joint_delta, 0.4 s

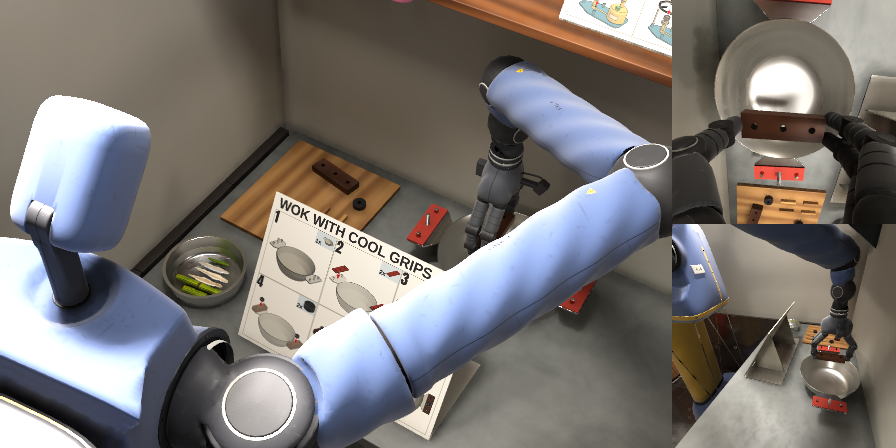R joints 105 37 -119 92 -70 11 -31, 838 -282 149, 0 0 -100, -100 9 0, 106, tips 0 -66 177, 15 63 178, -15 62 178. Torso joints 714. Base. Camera -450 -597 1549, 61 31 -73, 44 -90 -1

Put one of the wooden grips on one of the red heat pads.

R510536484502500501465485t500508500i500493500m500494500 B500500500
